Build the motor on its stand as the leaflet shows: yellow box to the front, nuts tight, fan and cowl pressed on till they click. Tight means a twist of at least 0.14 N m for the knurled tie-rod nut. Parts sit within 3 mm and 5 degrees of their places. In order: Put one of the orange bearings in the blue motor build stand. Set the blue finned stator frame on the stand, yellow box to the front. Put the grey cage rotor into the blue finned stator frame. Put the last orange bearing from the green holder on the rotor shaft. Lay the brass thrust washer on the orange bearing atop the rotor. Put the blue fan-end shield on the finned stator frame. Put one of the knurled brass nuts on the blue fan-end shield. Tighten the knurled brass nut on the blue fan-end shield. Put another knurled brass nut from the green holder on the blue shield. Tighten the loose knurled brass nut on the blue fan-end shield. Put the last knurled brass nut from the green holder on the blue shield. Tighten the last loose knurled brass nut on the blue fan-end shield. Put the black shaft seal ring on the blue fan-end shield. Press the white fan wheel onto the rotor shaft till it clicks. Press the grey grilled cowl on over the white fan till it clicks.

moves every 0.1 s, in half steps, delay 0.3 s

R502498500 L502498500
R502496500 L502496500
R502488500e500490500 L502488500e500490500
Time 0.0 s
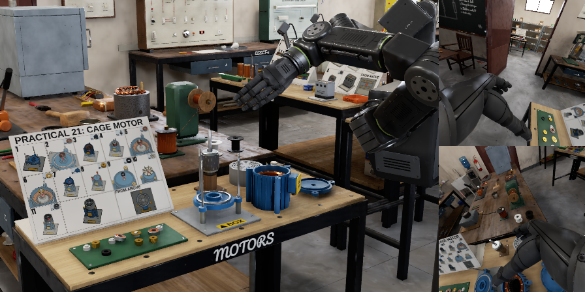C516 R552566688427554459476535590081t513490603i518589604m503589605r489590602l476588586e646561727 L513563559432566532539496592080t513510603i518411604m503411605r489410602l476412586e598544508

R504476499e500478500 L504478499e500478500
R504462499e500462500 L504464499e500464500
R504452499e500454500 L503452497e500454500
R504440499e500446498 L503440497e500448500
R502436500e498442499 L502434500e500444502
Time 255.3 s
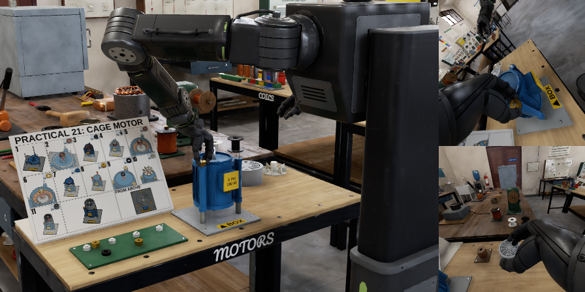C516 R550603686432571482474500597035t513515604i520563605m505563605r492534556l482533550e656555649 L487620622500600499433499426013t513476604i520450605m505449605r492464547l482465543e450533549

hold
L501498498500502500500
hold
hold
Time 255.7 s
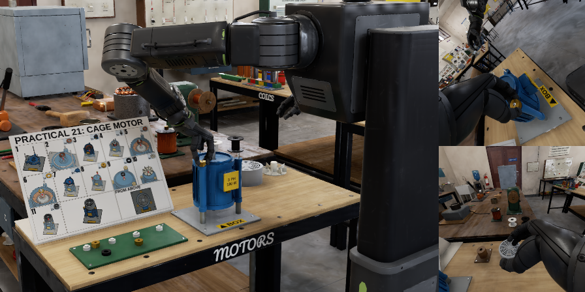C516 R550603687432571482474500597035t513515604i520563605m505563605r492534556l482533550e656555649 L487620622500600500422500437013t513475604i520450605m504449605r492464547l482465543e449538549

Lt500488496i499505498m500506497
Lt501500500i500500501m500501500
Lt500501500i500499500m500499500
Lt500501500i500499500m500498500
Lt499502500i500497499m500497500
Lt499503500i500497500m500497500
Lt499506500i500492500m500491500r500501503l500500502
Lt500504500m501490500l500501502
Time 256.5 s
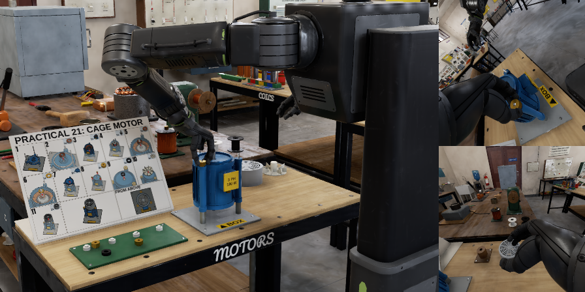C516 R550603687432571482474500597035t513515604i520563605m505563605r492534556l482533550e656555649 L487620622500600499422500437017t513478605i521448605m504448605r492464547l482465543e449538549

Lt500502500i499495500m501490501r500501506l500502505
Lm501492502r500500504l500501503
Lt500499500m501493502r500500502
L500500500m501493502r500500502l500500501
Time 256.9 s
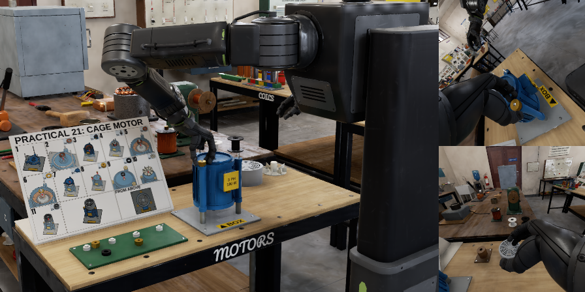C516 R550603687432571482474500597035t513515604i520563605m505563605r492534556l482533550e656555649 L487620622500600500422500437029t513482605i520440605m505442604r492465550l482467545e449538548

L502498500l500500501
L502496500m501493503l500500501
L502496500500488500500r500500501l501500501
L500498498500466500500l501500501
L500500498500446500500l500500501e499464502
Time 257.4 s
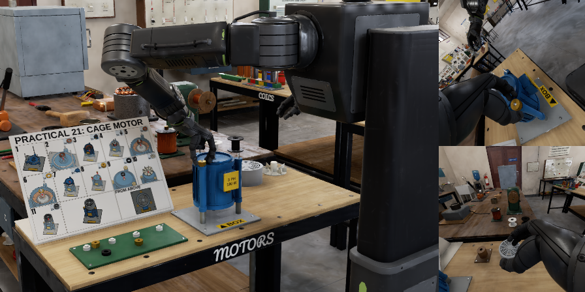C516 R550603687432571482474500597035t513515604i520563605m505563605r492534556l482533550e656555649 L487619622500600500422500437029t513481605i520440605m506439605r492465554l482467548e449537548

L499500496500434500500m499498501r500501501l500500501e499464502
Re499498502 L505500495500432498500m499501500e496500484
L505498497500432498500m499504499
L503498497500428500500m500505499
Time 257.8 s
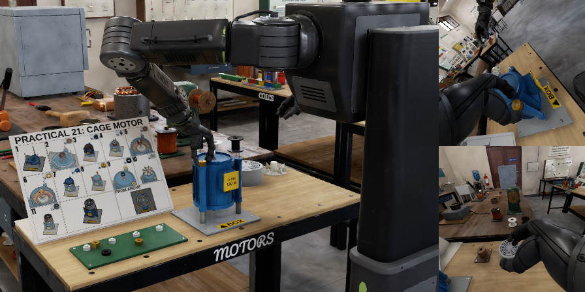C516 R550603687432571482474500597035t513515604i520563605m505563605r492534556l482533550e656555649 L486620622500600499441499420032t513481605i520440605m506434607r492466555l482467549e449533548

L500498498500416502500m500505499
L496500499502400501500m499506499
L494500499502388501500m498508498e513572501
L491500498502382501500m498511498
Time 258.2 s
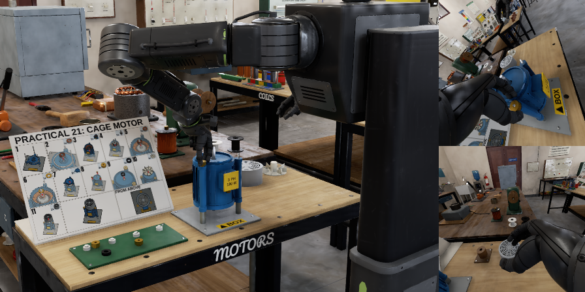C516 R550603687432571482474500597035t513515604i520563605m505563605r492534556l482533550e656555649 L488619622501600498478498403032t513481605i520440605m507434607r492466555l482467550e448541542

L489500496500380502500m497515497
L490502492500384502500m495517496e524526577
L489506490500414502500m495513497e517498574
L495506495501452504500m499499500e509482557
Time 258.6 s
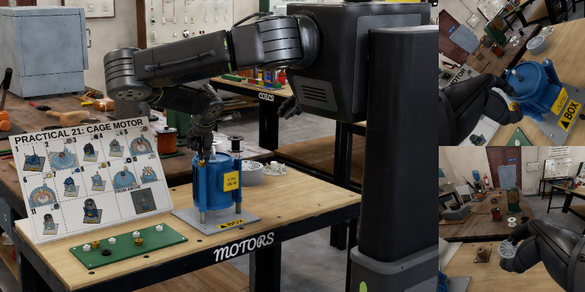C516 R551603687432571482474500597035t513515604i520563605m505563605r492534556l482533550e656555649 L488619623501600500541499409032t513481605i520440605m509433607r492466556l482467550e451552544

L498506499m501495501
hold
hold
hold
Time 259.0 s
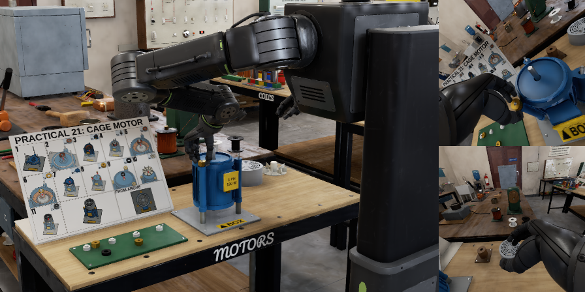C516 R549603687432571482474500597035t513515604i520563605m505563605r492534556l482533550e656555649 L486620622501600501572500430027t513481605i520440605m505442604r492466556l482467550e453551553

hold
Lt500495500i500505500m500504501
hold
Lt500495500i500505500m500505500
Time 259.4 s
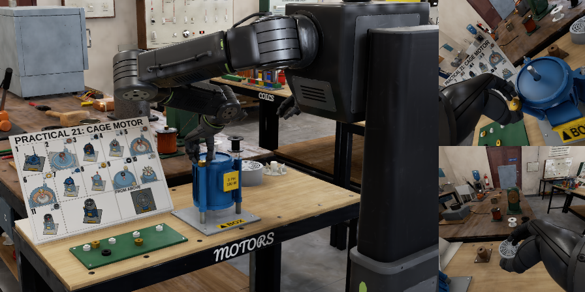C516 R550603687432571482474500597035t513515604i520563605m505563605r492534556l482533550e656555649 L486620622500600500572500431028t513481605i520440605m505440605r492466556l482467550e453551553

Lt500495500i500505500m500506500
Lt500501500i500505500m500506500
Li500505500m500503500
Lt500494499i500502500m500503499
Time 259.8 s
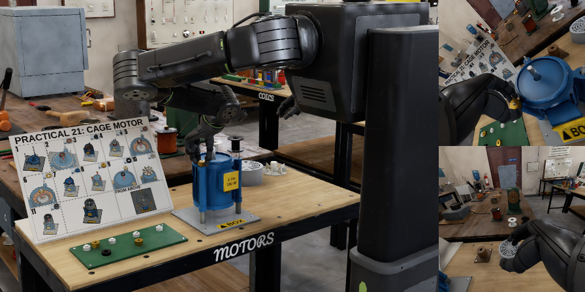C516 R550603687432571482474500597035t513515604i520563605m505563605r492534556l482533550e656555649 L486620622500600500572500430018t513477605i520446605m505446605r492466556l482467550e453551554

Lt501484496i499506498m499506497r500500498l500500499
Lt502476492i498509496m499510495l500500498
Lt502475490i498511495m499512494r500500497l501500498
Li498512495m500513494l501500498
